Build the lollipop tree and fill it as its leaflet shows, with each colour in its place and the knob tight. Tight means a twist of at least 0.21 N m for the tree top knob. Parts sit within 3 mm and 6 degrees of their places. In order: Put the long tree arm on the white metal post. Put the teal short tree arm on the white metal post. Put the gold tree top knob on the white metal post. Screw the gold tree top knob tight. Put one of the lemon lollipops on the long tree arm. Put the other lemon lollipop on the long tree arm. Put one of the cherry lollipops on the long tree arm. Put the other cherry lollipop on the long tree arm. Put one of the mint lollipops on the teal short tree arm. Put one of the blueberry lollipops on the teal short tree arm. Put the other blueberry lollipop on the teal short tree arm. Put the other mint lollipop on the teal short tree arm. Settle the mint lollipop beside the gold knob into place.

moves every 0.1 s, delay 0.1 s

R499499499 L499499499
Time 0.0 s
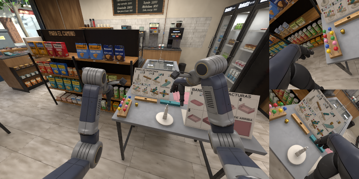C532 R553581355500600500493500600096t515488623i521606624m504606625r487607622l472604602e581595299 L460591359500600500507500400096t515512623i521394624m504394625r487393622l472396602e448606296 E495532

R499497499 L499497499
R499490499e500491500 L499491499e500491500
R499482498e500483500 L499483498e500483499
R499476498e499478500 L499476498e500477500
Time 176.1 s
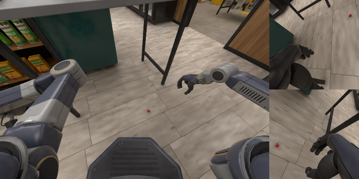C552 R570620339500600491468509594039t515519624i524574625m506574625r490540566l479539559e620560253 L385626305500600499444499417096t515512623i521394624m504394625r487393622l472396602e433565315 E500552

R500515500e500517501 L500516500e500516500
R500511499e500515501 L500512500e500514500
R499507499e500510501 L500507499e500510500
L500502499
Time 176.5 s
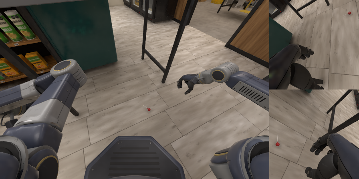C552 R570620339500600491468509594039t515519624i524574625m506574625r490540566l479539559e620560253 L385625305500600499444499417096t515512623i521394624m504394625r487393622l472396602e433565315 E500552

hold
hold
R500500500
hold
R499502500500501501500
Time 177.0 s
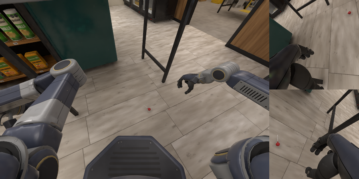C552 R570619339500600491468509594039t515519624i524574625m506574625r490540566l479539559e620559253 L385625305500600499444499417096t515512623i521394624m504394625r487393622l472396602e433564315 E500552

R496509501500503502500
R492517502500506504500
R488527503501510506500
R485536505501512508500e496524507
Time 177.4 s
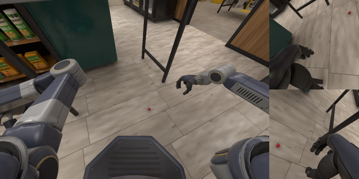C552 R568623340497600491472508596039t515519624i524574625m506574625r490540566l479539559e620562254 L385625305500600499444499417096t515512623i521394624m504394625r487393622l472396602e433564315 E500552

R483540506501514509500e494530507 L500500500
R482541506501515509500e491538506
R481542505501515510500e489542502
R481543505500515510500
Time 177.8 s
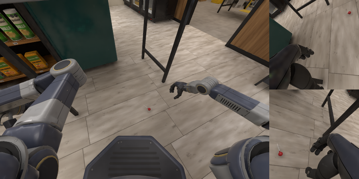C552 R560640343482598494492505600039t515519624i524574625m506574625r490540566l479539559e617575256 L385625305500600499444499417096t515512623i521394624m504394625r487393622l472396602e434564315 E500552

R482542505501515510500
R482542505502515510500
R481544505503515509500
R480545505504515508500
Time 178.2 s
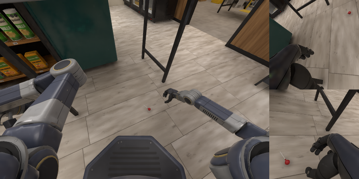C552 R551658345466594501514504599039t515519624i524574625m506574625r490540566l479539559e609596254 L385624305500600499444499417096t515512623i521394624m504394625r487393622l472396602e434564315 E500552

R480544505505516508500e457551480
R480544505506516509500e450548478
R479545506506515509500
R479545506505515508500
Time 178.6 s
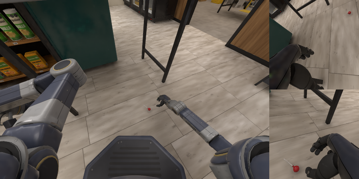C552 R542678349456588516536501593039t515519624i524574625m506574625r490540566l479539559e591618246 L385624305500600499444499417096t515512623i521394624m504394625r487393622l472396602e434564315 E500552

R481541506505514507500
R483536505505512506500
R487528502503510505500
R492520499502507503500
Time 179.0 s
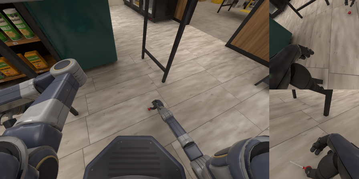C552 R533695352450581532553500584039t515519624i524574625m506574625r490540566l479539559e564631241 L385624305500600499444499417096t515512623i521394624m504394625r487393622l472396602e434564315 E500552

R497509499
hold
hold
hold
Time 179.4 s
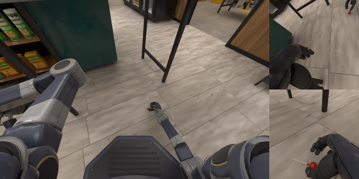C552 R530701352450579536558500581039t515519624i524574625m506574625r490540566l479539559e556633240 L385624305500600499444499417096t515512623i521394624m504394625r487393622l472396602e434564315 E500552

hold
R502499501
hold
R501499501
hold
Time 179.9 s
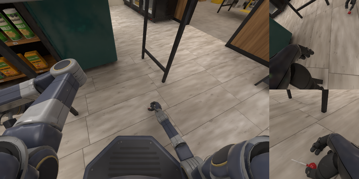C552 R531700352450579536559500581039t515519624i524574625m506574625r490540566l479539559e557633241 L385624305500600499444499417096t515512623i521394624m504394625r487393622l472396602e434564315 E500552

hold
R500502499501499503500
R500505499503499506500
R500509498506499508500
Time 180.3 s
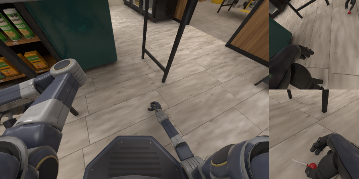C552 R531701352449578536558500581039t515519624i524574625m506574625r490540566l479539559e557633241 L385624305500600499444499417096t515512623i521394624m504394625r487393622l472396602e434564315 E500552

R500512497507498510500
R500512497506498510500
R501510498506498509500
R501510498504499506500
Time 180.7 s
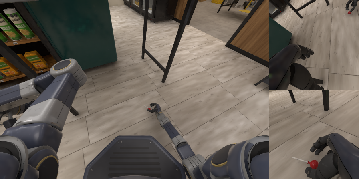C552 R531705352438567541556500583039t515519624i524574625m506574625r490540566l479539559e559632243 L385624305500600499444499417096t515512623i521394624m504394625r487393622l472396602e434564315 E500552

R501511499502499503500
R501512500
R501511500
R500506500
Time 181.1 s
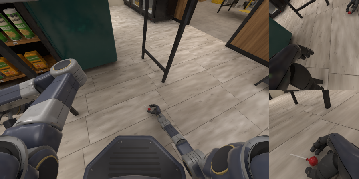C552 R531710351434561543555500584039t515519624i524574625m506574625r490540566l479539559e560632247 L385624305500600499444499417096t515512623i521394624m504394625r487393622l472396602e434564315 E500552

R500502500
hold
Rm500501501
Rt500504500i500497500m500497501
R499500500t500507501i500493501m500494501
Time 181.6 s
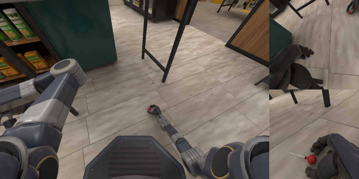C552 R531712352434561543555500584039t515519624i524574625m507574625r490540566l479539559e559632249 L385624305500600499444499417096t515512623i521394624m504394625r487393622l472396602e434564315 E500552

R498501500t500503500i500499500m499500500r500500499l500500499
Rt500503500i500499500m499498500r500500498l500500498
Rt500503499i500499499m500497499r500500497
Rm500497500
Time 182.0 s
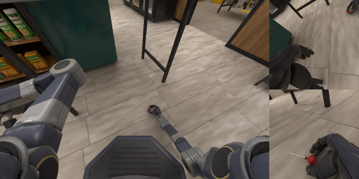C552 R531712352434561543555500584032t515524624i524571625m506571625r490540565l478539558e559632250 L385625305500600499444499417096t515512623i521394624m504394625r487393622l472396602e434564315 E500552

Ri500498500l501500499
Rr500501499
R499501499
hold
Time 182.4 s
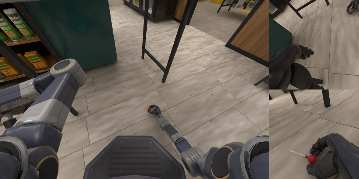C552 R531712352434561543555500584027t515527624i524568625m507571625r490540563l479539557e559632250 L385625305500600499444499417096t515512623i521394624m504394625r487393622l472396602e434564315 E500552

hold
R499499499
R499496499
R500491500
R501486501
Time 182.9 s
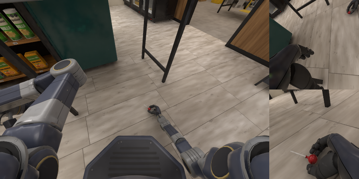C552 R530711352434562543555500584026t515527624i524568625m507569625r490541563l479539557e559632249 L385625305500600499444499417096t515512623i521394624m504394625r487393622l472396602e434564315 E500552

R500479501
R499475501t500502501i500496500m500496500r500499503l500500503
R499475501
R500479500t500499500i500499500m500499500
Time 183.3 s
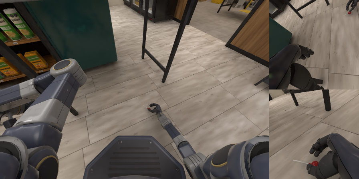C552 R530703352434562543555500584025t515528624i524567625m506568625r490541563l479539557e561632243 L385624305500600499444499417096t515512623i521394624m504394625r487393622l472396602e434564315 E500552

R500488499t500502500i500499500m500499500r500500499l500500499
Ri500499500r500501500l501500500
R500499500t500503500r500500499l500500499
Ri500499500m500499500r500500499l500500499
